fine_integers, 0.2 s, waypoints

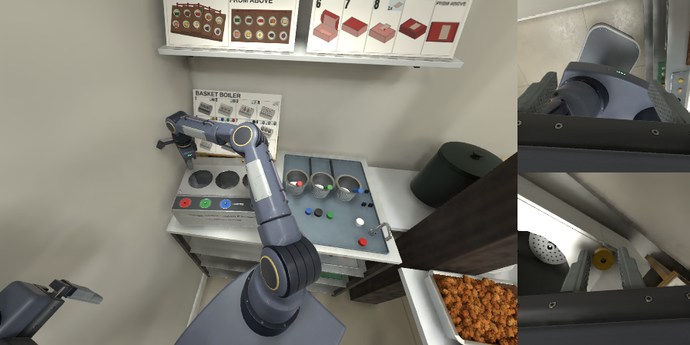R 664 -274 159, 9 7 -99, 97 -22 8, 33. L 251 157 381, 0 0 -100, 34 -94 0, 110. Base. Head -47 48. Camera 26 -58 766, 45 -49 -75, -73 -68 0
66444,-27431,15910,24418,19571,1778,3267,25086,15686,38130,30932,5389,32,11000,0,0,0,-8195,8394

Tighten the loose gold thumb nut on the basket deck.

66465,-27444,15854,14355,27309,1632,1367,25063,15656,38136,30931,5391,36,11000,20,-4,10,-8192,8394
